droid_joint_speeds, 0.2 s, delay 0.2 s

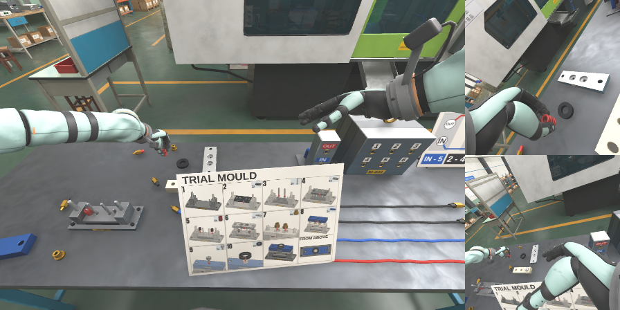R joints 67 74 -31 123 -102 71 -100, 428 -100 417, -18 86 -48, 92 -3 -40, 81, tips 13 -10 103, 18 89 104, 3 89 105. L joints 90 68 -106 83 91 -32 42, 610 320 142, 0 0 -100, -98 18 0, 11, tips 13 -27 104, 18 -51 105, 3 -50 105. Torso joints 280. Base. Camera 126 10 613, 72 8 -69, 10 -99 -1

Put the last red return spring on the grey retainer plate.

[0.00, 0.00, 0.00, 0.00, 0.00, 0.00, 0.00, 0.00, 0.000, 0.000, 0.000, 0.000, 0.000, 0.000, 0.000, 0.000, 0.000, 0.00, 0.00, 0.00, 0.00, 0.00, 0.00, 0.00, 1.00, 0.000, 0.000, 0.000, 0.000, 0.000, 0.000, 0.000, 0.000, 0.000, 0.000, -0.008, 0.046, 0.39]
